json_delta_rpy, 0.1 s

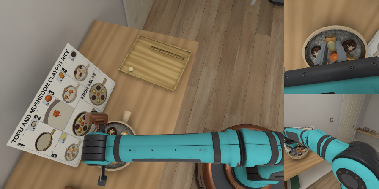R 722 145 87, 1 -1 -100, 91 42 0, 23. Camera 528 192 898, 17 -37 -91, -97 -25 -8

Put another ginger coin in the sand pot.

{"arm": {"position": {"x": 0.4, "y": -0.9, "z": -0.3}, "grip": 0.19}}
